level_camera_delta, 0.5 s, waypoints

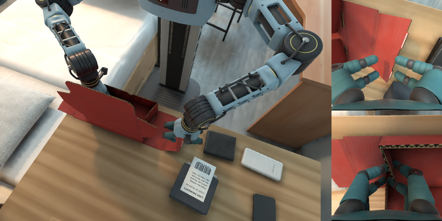R -235 673 369, -3 100 -9, 93 0 -36, 0, tips 18 5 123, 19 19 135, -19 6 124, -19 -8 125. L 77 661 230, -13 99 2, 98 14 -12, 28, tips 19 21 107, 19 -23 109, -19 -23 109, -19 23 109. Base. Camera 699, 4 89 46, 100 -4 0

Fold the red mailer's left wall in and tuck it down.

R501508499500500500500t500506496i500486496m500489494r500513494 L455474520500500501493t500493499i500500500m500500500r500500500 B500500500
